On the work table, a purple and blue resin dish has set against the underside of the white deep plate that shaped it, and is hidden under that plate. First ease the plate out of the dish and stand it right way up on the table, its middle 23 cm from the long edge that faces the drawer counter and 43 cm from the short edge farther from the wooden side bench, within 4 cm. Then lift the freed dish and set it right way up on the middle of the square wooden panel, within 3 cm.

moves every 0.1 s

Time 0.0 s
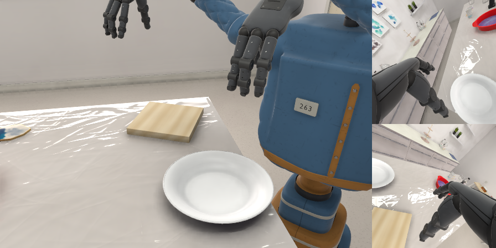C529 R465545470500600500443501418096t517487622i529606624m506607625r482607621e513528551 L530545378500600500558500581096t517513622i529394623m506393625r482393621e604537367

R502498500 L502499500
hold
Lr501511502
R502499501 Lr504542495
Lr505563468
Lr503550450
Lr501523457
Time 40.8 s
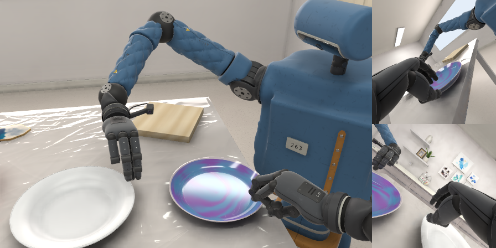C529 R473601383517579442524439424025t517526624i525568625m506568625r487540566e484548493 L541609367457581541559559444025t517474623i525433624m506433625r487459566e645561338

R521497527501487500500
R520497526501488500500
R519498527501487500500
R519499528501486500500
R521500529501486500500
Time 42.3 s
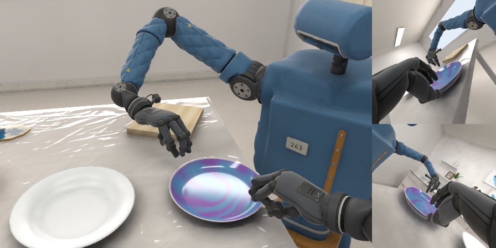C529 R496608411541581457556441442025t517526624i525568625m506568625r487540566e486548505 L541609367457581541559559444025t517474623i525433624m506433625r487459566e645561338

R504507498
R503503499
hold
hold
Rt500502500i500498500m500498500 L501500501t500498500i500502500m500502500
R502500501t500505499i500497499m500498499 L501501501t500497500i500501500
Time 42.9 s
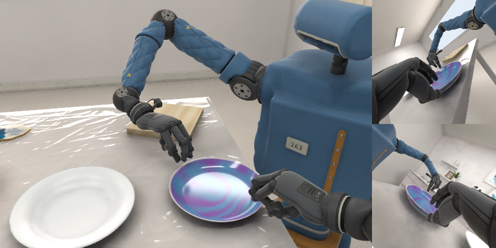C529 R497610410541581457556441442024t517526624i525567625m506567625r487540566e485549504 L541610367457581541559559444024t517474623i525433624m506433625r487459566e645561338

R502501500t500503500i500497500m500498500 L500502501t500499500i500501500m500502500
R503502500t500502500i500498500m500499500 L499503502t500499500
R503503500t501506498i500497499m500497499r500500499 L499505502t501494499i500503500m500503499r500500499
R504504501t500501500i500499500m500499500r500500501 L499505503t501500500i500501500m500501500r500501500
R504504500t500504499i500497500m500498500r500500499 L499505503t500496499i500502499m500503499
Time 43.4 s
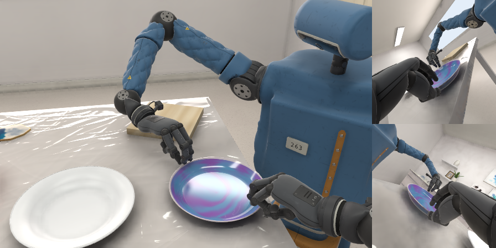C529 R498612410541581457556441442015t517532623i525563624m506564624r487540566e485550504 L540612368457581541559559444017t517469623i525435624m506436624r487459566e644563338

R503504500t500507498i500496499m500497499r500500497 L499505504t499501500i500501500m500501500r500500501
R503505499t500499500i500499500m500499500r500500501 L499505504t500498500i500501500
R503504498500500501500t500496501i500502500r500500502 L499505504t501494498i500503499m500502499r500500498
R503503498i500503501m500501501 L499504503t501489497i500506499m500505498r500500497
R504503499 L500503502500499501500t500503501i500500501m500499501r500500501
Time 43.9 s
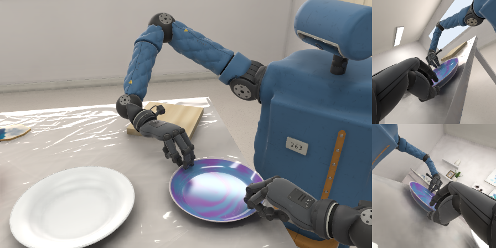C529 R499616409540581457557441442014t517532623i525563624m506563624r487540567e484552502 L538616370457581541559559444007t518463621i525439623m506440623r487460565e642565337

L500502501t499503501i500498501m500499501r500500501
R502500500 Lt499507503m500497502r500500502
L501499501t500504501
Lm500499500
Lt500501500
hold
Rt500502500i500497500m500498500 Lt500497500i500502500m500503500
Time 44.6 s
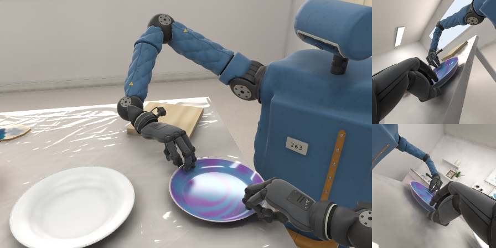C529 R499617409540581457557441442016t517531623i525563625m506563624r487540567e483552502 L538616370456580540559559445016t517470624i525437624m506437624r487460567e642566337

Ri500498500m500499500 L501500501i500501500m500501500
Rt500506499i500496499m500497499r500500498 Lt500493498i500502499m500503499r500500498
Rt500503500i500495500m500496500r500500499 L501500501t500496500i500504500m500504500r500499500
Rt500503500i500495500m500496500r500500501 Lt500497500r500500501
Rt500502501i500496500m500496501r500500501 Lm500499501r500500501
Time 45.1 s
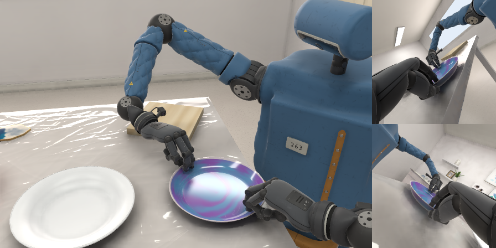C529 R499617409540581457557441442006t517536623i524558625m506559624r487540567e483552502 L538617370456580540559559445006t517464623i525441625m506441625r487460567e642566337

R502499500t500503500i500500499m500495500 Lt500497500i500504500m500498500
Rt500504501i500501500m500500499 Lt500497500i500499500
Rt500504500i500501500m500501499 Lt500497501i500499500
Rt500504500 Lt500497501
Rt500503498i500498499m500496499r500500499 Lt500500499i500501500m500501500
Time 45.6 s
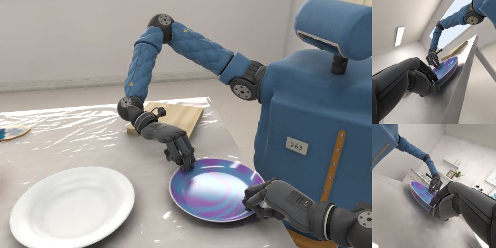C529 R500617409540581457557441442002t517540624i525559625m506558624r487540567e483552502 L538617370456580540559559445004t517460624i525440625m506439625r487460567e642566337

Rt501507496i500495498m500493498r500500497 Lt500496498i500504499m500503499r500500499
R501497501t501511495i499493497m500492497 L501497500t501492496i499506498m500505498r500500497
R501496501i500494498r500500497 L501496500t501490496i499507497m500506497
R501495501i500495499r500500497 L501495500r500500497
R501494501r500500497 L501493500r500500497
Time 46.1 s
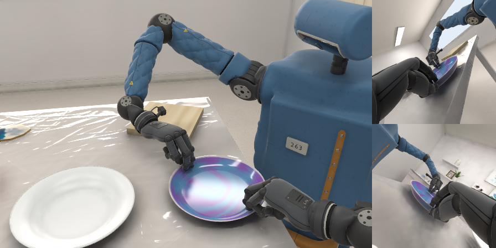C529 R500616409540581457557441442000t517541623i524557624m506556624r487540562e483552502 L537616370456580540559559445000t517457622i525442624m506441624r487460563e642566337

R501492501r500500497 L502492500r500500497
R501490501r500500497 L502491500r500500497
R501490501 L502490500r500500497
R501491501r500501498 L502490500
R501492501 L502492501r500499498
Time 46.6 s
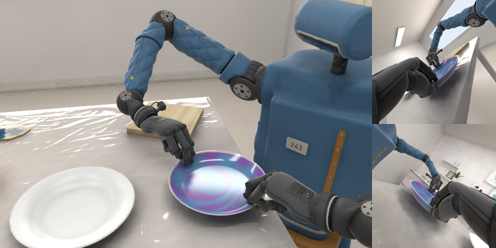C529 R500612409540581457557441442000t517541623i524557624m506556624r487541558e485550503 L538612370456580540559559445000t517457622i525442624m506441624r487460559e642563338

R501493501 L502494501
R501494501r500501499 L501495500
R501495501 L501495500r500499498
hold
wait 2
R500497501 L501498501
